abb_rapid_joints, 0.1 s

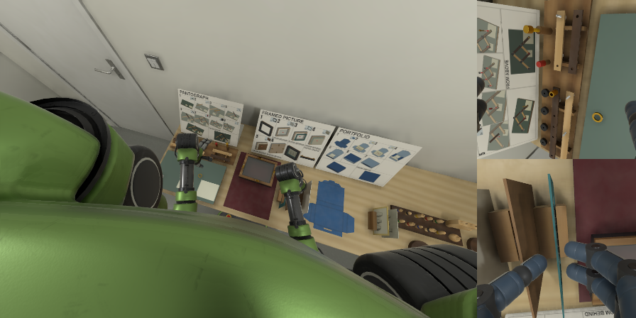R joints -25 -14 108 -38 -108 -75, 345 -168 170, 0 0 -100, -3 100 0, 17, tips 0 -18 146, 12 16 146, -12 16 146. L joints 21 -18 119 -3 -108 -22, 385 313 210, 53 -1 -85, -85 1 -53, 126, tips 0 75 145, 12 -74 147, -12 -74 147. Torso joints 818. Base. Camera 87 19 1017, 37 13 -92, 32 -95 0
T_ROB_R: MoveAbsJ [-24.9,-13.9,108.4,-38.2,-108.5,-74.6], vmax, fine, tool0;
T_ROB_R: g_MoveTo 16.6;
T_ROB_R: Set_thumb [0.0,-17.7,145.8];
T_ROB_R: Set_index [11.5,16.0,146.2];
T_ROB_R: Set_middle [-11.5,16.1,146.1];
T_ROB_L: MoveAbsJ [20.7,-18.2,119.1,-2.9,-108.2,-22.2], vmax, fine, tool0;
T_ROB_L: g_MoveTo 126.1;
T_ROB_L: Set_thumb [0.0,75.2,145.4];
T_ROB_L: Set_index [11.5,-74.1,146.5];
T_ROB_L: Set_middle [-11.5,-74.1,146.5];
Set_torso [818.0];
Set_base [0.0,0.0,0.0];

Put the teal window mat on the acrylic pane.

T_ROB_R: MoveAbsJ [-24.9,-13.6,104.6,-37.5,-105.6,-72.3], vmax, fine, tool0;
T_ROB_R: g_MoveTo 13.8;
T_ROB_R: Set_thumb [0.0,-14.7,145.8];
T_ROB_R: Set_index [11.5,14.0,147.2];
T_ROB_R: Set_middle [-11.5,14.1,147.1];
